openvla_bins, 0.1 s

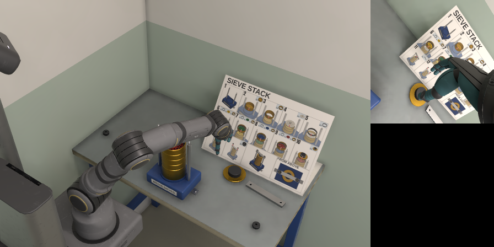R 128 75 1547, -2 75 66, 47 -57 67, 62, tips 13 2 105, 18 77 105, 4 77 105. Base. Camera 1207, 1 -76 -65

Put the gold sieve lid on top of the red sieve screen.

135 138 135 127 130 131 196 128 128 128 128 128 128 128 128 128 128 128 128
